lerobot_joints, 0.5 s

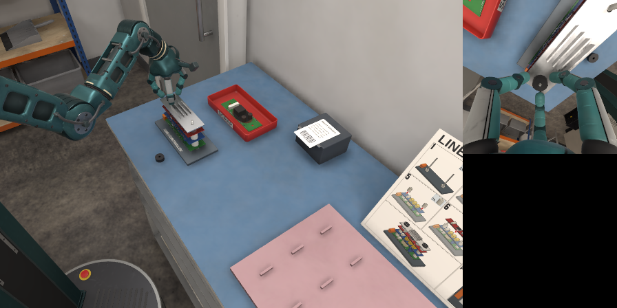R joints -61 30 85 -12 -77 -163, 355 445 128, 0 0 -100, -74 -67 0, 40, tips 0 -29 152, 24 14 152, -25 14 152. Torso joints 782. Base. Camera 544 -406 790, 0 67 -74, 100 -1 -1
{"j1.pos": -60.8, "j2.pos": 30.5, "j3.pos": 84.6, "j4.pos": -12.1, "j5.pos": -76.8, "j6.pos": -162.8, "grip.pos": 27, "thumb_x.pos": 0.0, "thumb_y.pos": -28.5, "thumb_z.pos": 152.0, "index_x.pos": 23.7, "index_y.pos": 13.7, "index_z.pos": 152.0, "middle_x.pos": -24.7, "middle_y.pos": 14.3, "middle_z.pos": 152.1, "t1.pos": 781.6, "forward.pos": 0.0, "left.pos": 0.0, "turn_left.pos": 0.0}

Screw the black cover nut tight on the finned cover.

{"j1.pos": -60.9, "j2.pos": 30.5, "j3.pos": 84.5, "j4.pos": -12.2, "j5.pos": -76.8, "j6.pos": -162.8, "grip.pos": 14, "thumb_x.pos": 0.0, "thumb_y.pos": -17.7, "thumb_z.pos": 152.0, "index_x.pos": 15.1, "index_y.pos": 8.9, "index_z.pos": 152.0, "middle_x.pos": -15.4, "middle_y.pos": 8.6, "middle_z.pos": 152.1, "t1.pos": 781.6, "forward.pos": 0.0, "left.pos": 0.0, "turn_left.pos": 0.0}
